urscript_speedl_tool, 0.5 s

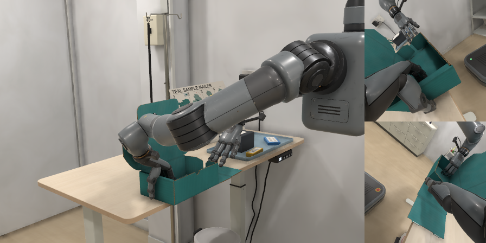R 177 463 1448, 7 100 7, -68 9 -73, 28, tips 58 103 74, 33 141 99, 6 153 102, -22 142 100. L -86 489 1227, -3 100 -3, -62 -4 -79, 59, tips 17 -7 123, 27 -83 124, 6 -83 124, -15 -79 121. Base. Camera 1392, -1 21 98, 100 3 0

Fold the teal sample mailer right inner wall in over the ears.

speedl(in_tool([0.018, -0.090, -0.003, -0.23, -0.02, 0.23]), a=5) # right
rq_move(183) # right
set_thumb([0.000, 0.000, 0.000]) # right
set_index([0.000, 0.000, 0.000]) # right
set_middle([0.000, 0.000, 0.000]) # right
set_ring([0.000, 0.000, 0.003]) # right
speedl(in_tool([-0.001, 0.002, -0.010, 0.00, 0.00, 0.00]), a=5) # left
rq_move(99) # left
set_thumb([0.000, 0.000, 0.000]) # left
set_index([0.000, 0.000, 0.000]) # left
set_middle([0.000, 0.000, 0.000]) # left
set_ring([0.000, 0.000, 0.000]) # left
set_base([0.000, 0.000, 0.000])
